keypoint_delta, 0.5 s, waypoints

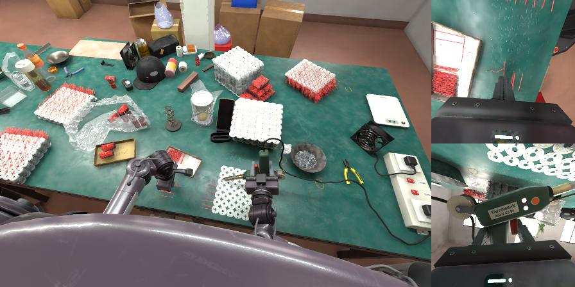R 180 683 328, 17 23 96, -96 27 11, 54. L -187 784 287, -4 100 1, -16 1 -99, 0. Base. Head 12 58. Camera 1567, 0 85 53, 100 0 0

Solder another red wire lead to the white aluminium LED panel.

R500500500490502501508497499 L607498537481498511482498502 B500500500 E500500
